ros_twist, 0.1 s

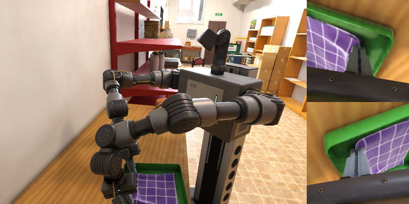R 492 -29 832, -9 43 -90, -81 49 32, 3. L 580 104 835, -35 7 -94, 77 -55 -32, 2. Base. Camera 807 539 1414, -54 -76 -36, -82 57 4

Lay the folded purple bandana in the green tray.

right_twist: {linear: {x: 0.000, y: 0.000, z: 0.000}, angular: {x: 0.00, y: 0.00, z: 0.00}}
right_gripper: {position: 0.022}
left_twist: {linear: {x: 0.000, y: 0.000, z: 0.000}, angular: {x: 0.00, y: 0.00, z: 0.04}}
left_gripper: {position: 0.022}
cmd_vel: {linear: {x: 0.000, y: 0.000}, angular: {z: 0.00}}
